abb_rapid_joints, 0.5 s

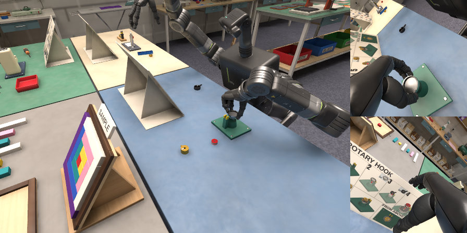R joints 153 18 -72 46 -99 110 -153, 578 -179 358, 0 0 -100, 100 0 0, 96, tips 15 -12 123, 21 106 124, 4 106 125, -13 107 122, -28 104 102. L joints 123 68 -74 104 134 -93 -48, 427 259 75, 0 0 -100, 12 99 0, 37, tips 15 -20 125, 24 -72 125, 6 -73 125, -10 -43 56, -22 -42 51. Torso joints 96. Base. Camera 963 714 568, -40 -69 -60, -86 52 -3
T_ROB_R: MoveAbsJ [153.1,18.4,-72.2,46.1,-99.0,109.6,-152.7], vmax, fine, tool0;
T_ROB_R: g_MoveTo 96.0;
T_ROB_R: Set_thumb [15.0,-12.0,123.1];
T_ROB_R: Set_index [21.1,105.6,124.2];
T_ROB_R: Set_middle [3.9,106.3,125.3];
T_ROB_R: Set_ring [-12.5,106.7,121.6];
T_ROB_R: Set_little [-28.2,104.3,102.2];
T_ROB_L: MoveAbsJ [123.0,67.9,-74.1,104.3,133.7,-93.4,-48.2], vmax, fine, tool0;
T_ROB_L: g_MoveTo 37.4;
T_ROB_L: Set_thumb [14.9,-19.8,124.6];
T_ROB_L: Set_index [23.9,-71.7,125.1];
T_ROB_L: Set_middle [6.3,-72.6,125.4];
T_ROB_L: Set_ring [-9.8,-42.8,55.8];
T_ROB_L: Set_little [-22.2,-41.8,50.7];
Set_torso [95.6];
Set_base [0.0,0.0,0.0];

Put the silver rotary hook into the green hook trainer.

T_ROB_L: MoveAbsJ [122.3,68.3,-74.1,104.9,133.4,-92.9,-48.5], vmax, fine, tool0;
T_ROB_L: g_MoveTo 22.4;
T_ROB_L: Set_thumb [15.8,-31.2,122.3];
T_ROB_L: Set_index [22.7,-67.7,124.2];
T_ROB_L: Set_middle [6.3,-66.0,123.8];
T_ROB_L: Set_ring [-9.9,-42.9,55.7];
T_ROB_L: Set_little [-21.9,-41.9,50.6];
Set_base [0.1,0.0,0.0];
